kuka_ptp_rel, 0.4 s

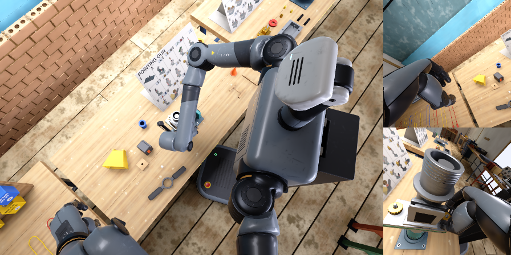R joints 59 19 -98 94 78 -99 -129, 345 -53 184, 13 -13 -98, -68 -73 1, 19, tips 16 28 124, 25 64 124, 6 63 124, -13 40 59. L joints 83 124 -66 128 115 -59 6, 471 368 659, 0 0 -100, -94 34 0, 32, tips 17 -23 124, 26 -71 125, 6 -71 124, -13 -40 66. Torso joints 880. Base. Camera 229 252 1302, 8 -28 -96, -96 -28 0

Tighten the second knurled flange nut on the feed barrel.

R: PTP_REL {A1 8.41, A2 -0.90, A3 -17.48, A4 12.92, A5 -19.92, A6 2.98, A7 -22.71}
R: GRIP(23.8)
R: SET_thumb({thumb_x -0.1, thumb_y -2.0, thumb_z -0.6})
R: SET_index({index_x 0.0, index_y 1.3, index_z 0.1})
R: SET_middle({middle_x 0.0, middle_y 2.8, middle_z 0.0})
L: PTP_REL {A1 -0.03, A2 -0.25, A3 0.10, A4 -0.01, A5 -0.21, A6 -0.06, A7 0.29}
